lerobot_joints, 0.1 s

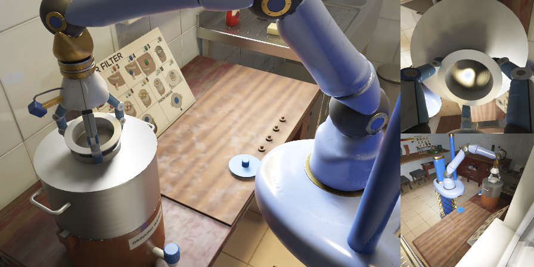R joints -65 34 -28 75 17 76 66, 413 387 327, -2 0 -100, 87 -50 -2, 89, tips 0 -55 146, 45 25 146, -46 23 146. Torso joints 584. Base. Camera -148 672 805, 54 -57 -62, -73 -68 -1
{"j1.pos": -64.5, "j2.pos": 33.8, "j3.pos": -27.9, "j4.pos": 74.8, "j5.pos": 16.6, "j6.pos": 76.0, "j7.pos": 66.3, "grip.pos": 63, "thumb_x.pos": 0.0, "thumb_y.pos": -55.1, "thumb_z.pos": 146.4, "index_x.pos": 45.5, "index_y.pos": 24.8, "index_z.pos": 145.5, "middle_x.pos": -45.5, "middle_y.pos": 22.8, "middle_z.pos": 146.1, "t1.pos": 584.4, "forward.pos": 0.0, "left.pos": 0.0, "turn_left.pos": 0.0}

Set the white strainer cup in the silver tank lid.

{"j1.pos": -64.0, "j2.pos": 34.1, "j3.pos": -27.6, "j4.pos": 74.4, "j5.pos": 16.9, "j6.pos": 76.9, "j7.pos": 66.0, "grip.pos": 53, "thumb_x.pos": 0.0, "thumb_y.pos": -47.2, "thumb_z.pos": 146.3, "index_x.pos": 34.5, "index_y.pos": 20.0, "index_z.pos": 145.6, "middle_x.pos": -34.6, "middle_y.pos": 19.8, "middle_z.pos": 145.7, "t1.pos": 584.0, "forward.pos": 0.0, "left.pos": 0.1, "turn_left.pos": 0.0}
